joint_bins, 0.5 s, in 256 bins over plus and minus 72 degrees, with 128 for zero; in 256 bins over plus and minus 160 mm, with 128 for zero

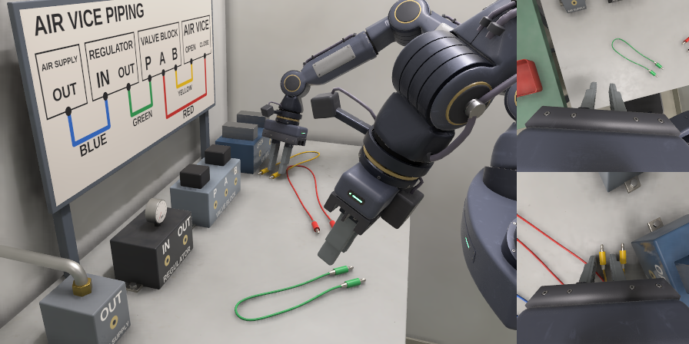R joints 21 59 17 66 -21 51 -70, 622 -240 26, 11 30 -95, 93 -37 0, 25. L joints 40 -3 6 115 4 43 -58, 371 393 219, 37 -12 -92, -31 -95 0, 23. Torso joints 539. Base. Camera 314 859 515, 28 -87 -40, -95 -31 1

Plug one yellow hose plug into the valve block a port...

128 130 128 127 127 127 127 0 128 128 128 128 128 128 128 53 128 128 128 128
